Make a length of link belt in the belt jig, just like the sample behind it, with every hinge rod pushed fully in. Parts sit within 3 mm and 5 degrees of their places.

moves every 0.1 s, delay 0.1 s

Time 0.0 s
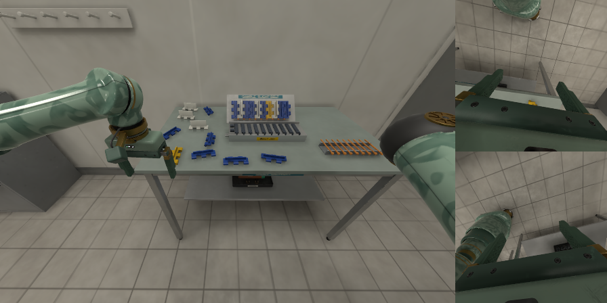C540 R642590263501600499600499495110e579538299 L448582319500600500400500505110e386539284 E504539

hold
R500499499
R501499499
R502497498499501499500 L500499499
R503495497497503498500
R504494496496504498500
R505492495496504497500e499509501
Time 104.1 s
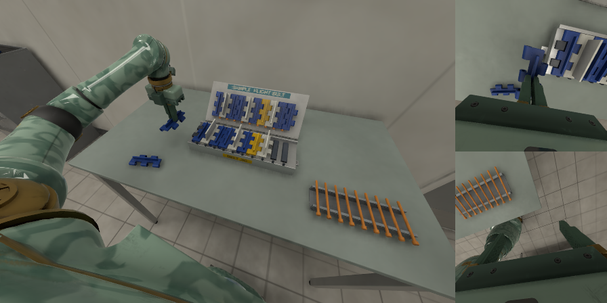C550 R638565249500600500591500458110e631534181 L450589366500600500594500465004e402557315 E526549

L553481489e530484520
L556488488
L557493488
L557497488500499499500
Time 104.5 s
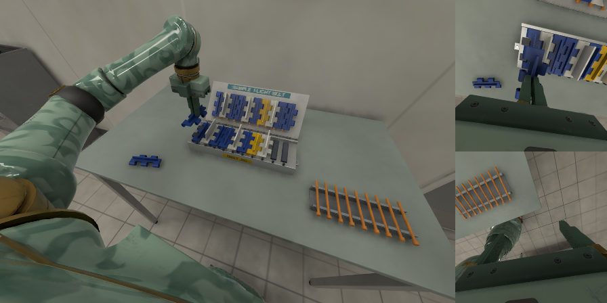C550 R638565248500600500591500458110e631534181 L474582362499600500594501466004e415550324 E526549

L558499487
L557500487
L556500488
L557501488501499499500
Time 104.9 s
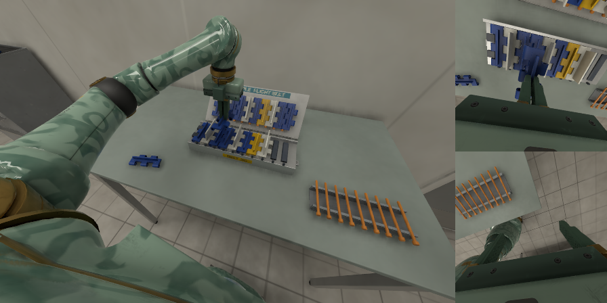C550 R638565248500600500591500458110e631534181 L499582357499600499595500467004e434548330 E526549

L557502487e551504499
L557502488
L557504488500500499500
L557505488500499499500
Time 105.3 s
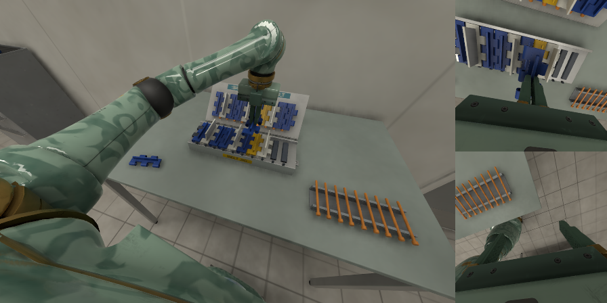C550 R638565249500600500591500458110e631534181 L525583352499600500595501468004e457548330 E526549

L553507489
L537516492
L521526495
L508530499
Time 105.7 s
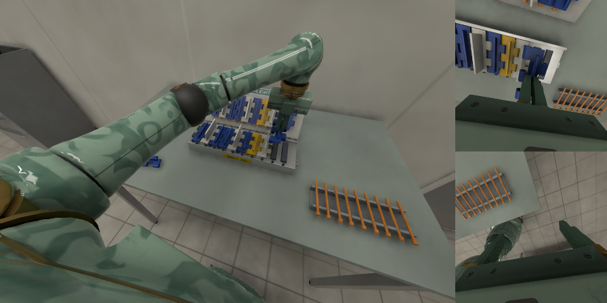C550 R638565249500600500591500458110e631534181 L544588348499600500595501469004e478549324 E526549

L502529500
L500527500
L499523500
L499514500
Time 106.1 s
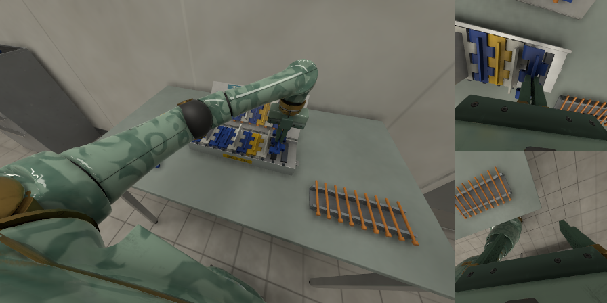C550 R638565249500600500591500458110e631534181 L546601348500600500595500469004e480557322 E526549

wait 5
L499499500
hold
L499499500
hold
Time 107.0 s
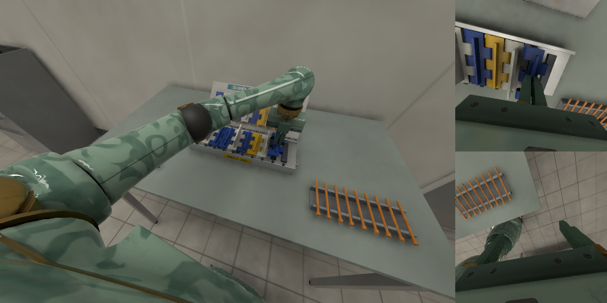C550 R638565249500600500591500458110e631534181 L545603348500600500595500469004e479559321 E526549

hold
L499503500
L499507500
L499507500
L500506500
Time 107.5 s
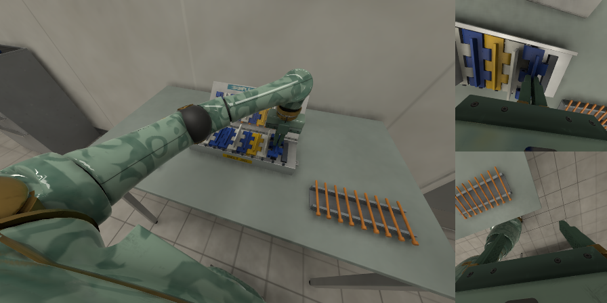C550 R638565249500600500591500458110e631534181 L545605349500600500595500469004e479560321 E526549

hold
hold
hold
L499506500
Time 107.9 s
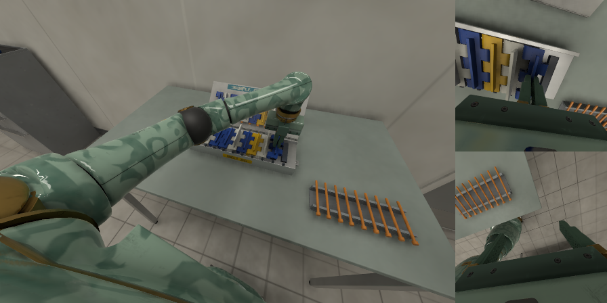C550 R638565249500600500591500458110e631534181 L545607349500600500595500469004e479561321 E526549

L499511500
L500508500
hold
hold
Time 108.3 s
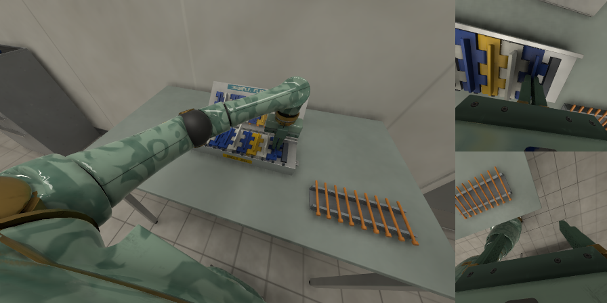C550 R638565249500600500591500458110e631534181 L545609349500600500595500469004e479562320 E526549

hold
L499498498505499499500
L499496498509499498500
L499497498506500498500
hold
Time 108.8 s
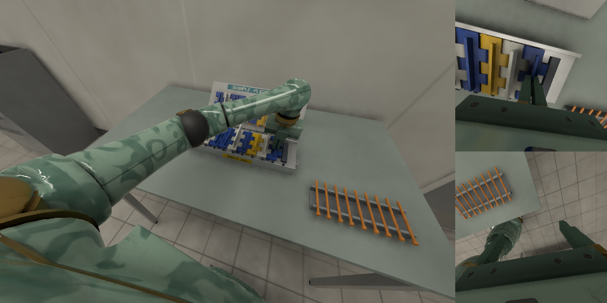C550 R638565249500600500591500458110e631534181 L545609348501600508595501470004e477563321 E526549

L499500499500500500500
hold
hold
L499503499
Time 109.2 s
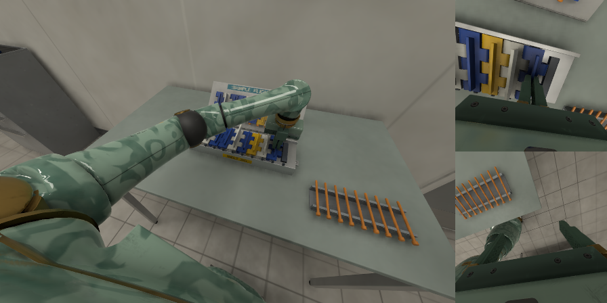C550 R638565249500600500591500458110e631534181 L545608348502600509595501470004e476564321 E526549

L499506500
L499506500
L499505499
hold
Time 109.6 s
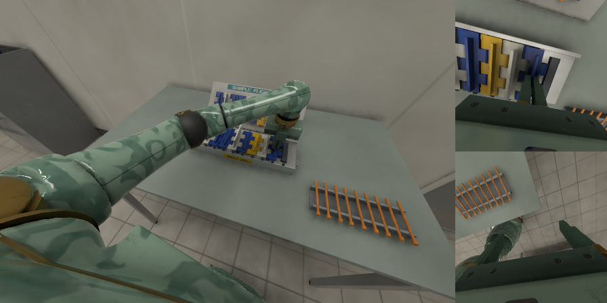C550 R638565249500600500591500458110e631534181 L545609349502600509595501470004e476564321 E526549

hold
L499503499500500500524
hold
hold
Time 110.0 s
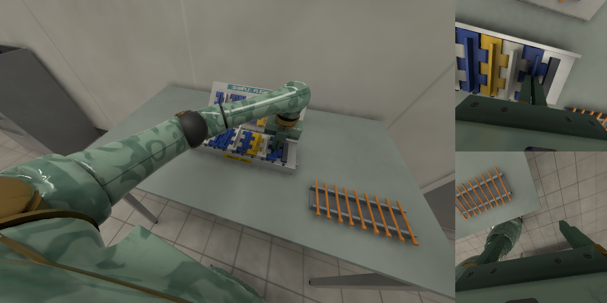C550 R638565249500600500591500458110e631534181 L545609349501600509595501470006e476564321 E526549

hold
hold
hold
L499490500
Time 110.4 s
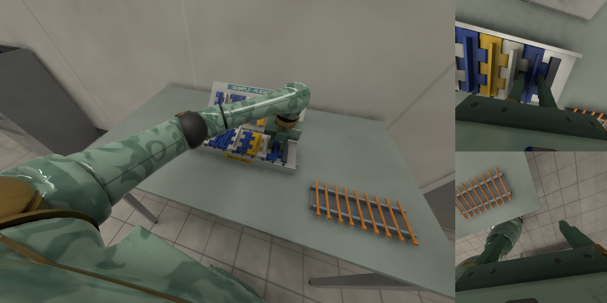C550 R638565249500600500591500458110e631534181 L545610348502600509595501470028e476564321 E526549

L498477500
L492465500500497500500
L482460498500493500500
L466465498499487500500
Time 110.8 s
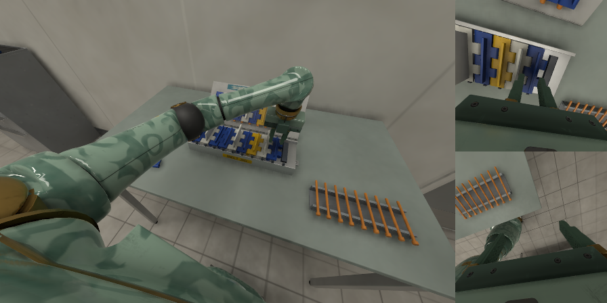C550 R638565249500600500591500458110e631534181 L542599348502600509596501473028e475560323 E526549

L451474498499481500500
L444484498498478501500
L442490498497477501500
L442494497497477500500
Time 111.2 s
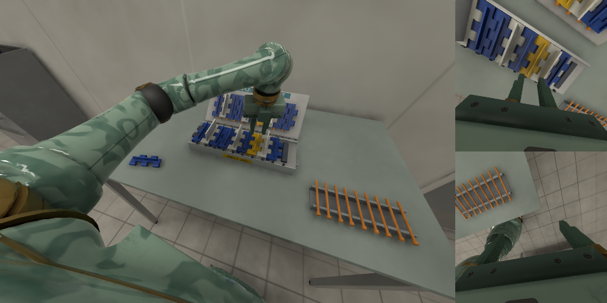C550 R638565249500600500591500458110e631534181 L522589347500600509600500501028e456551330 E526549

L441496497498477500500
L440497498498477501500
L441498498497476501500
L441500497497476500500e448496486
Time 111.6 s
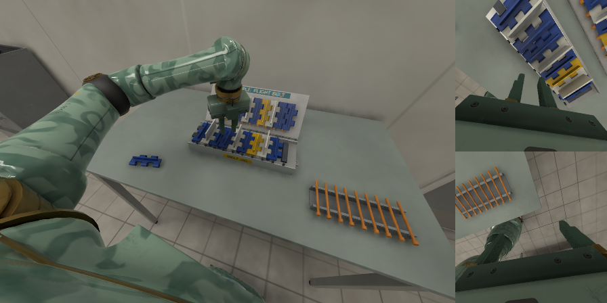C550 R638565249500600500591500458110e631534181 L496587346498600506594500535028e431546329 E526549

L441502497498477500500
L442505498499477500500
L442508498498477500500
L442511497498477499500
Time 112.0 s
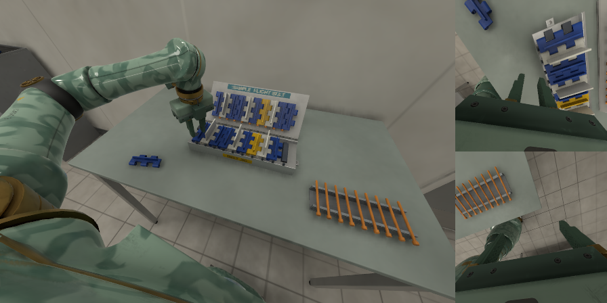C550 R638565248500600500591500458110e631534181 L471589344497600503576500565028e408545321 E526549

L444513498499477499500
L445514498499478500500
L444516498499478500500
L445516498499478499500
